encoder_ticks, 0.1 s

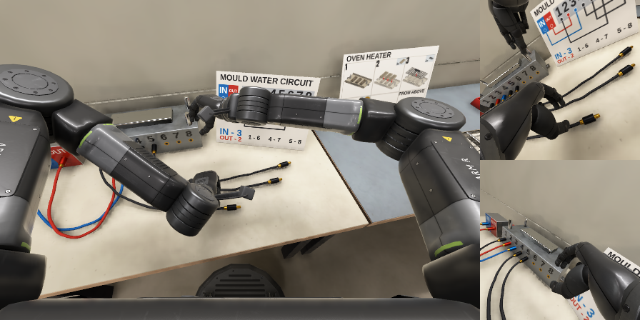R joints 83 21 -90 99 -137 39 -110, 499 123 203, 9 46 -88, 80 49 34, 34, tips 14 23 125, 24 71 125, 6 72 125, -10 40 66, -21 39 60. L joints 95 22 -124 138 -145 90 -40, 327 70 81, 8 -10 -99, -98 -19 -6, 30, tips 15 -24 124, 24 -69 125, 6 -69 125, -10 -40 66, -22 -39 60. Torso joints 363. Base. Head 0 52. Camera 70 0 587, 61 0 -79, 0 -100 0
2996,2284,1024,3171,489,2491,796,34,14,23,125,24,71,125,6,72,125,-10,40,66,-21,39,60,3133,2297,637,3616,394,3074,1591,30,15,-24,124,24,-69,125,6,-69,125,-10,-40,66,-22,-39,60,363,0,0,2048,2048,2641

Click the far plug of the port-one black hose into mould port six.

2996,2284,1024,3171,489,2491,796,34,15,23,125,24,72,126,6,71,126,-10,40,66,-21,39,60,3120,2261,626,3604,361,3062,1572,31,15,-24,124,24,-69,125,6,-69,125,-10,-41,66,-22,-39,60,363,0,0,2048,2048,2640
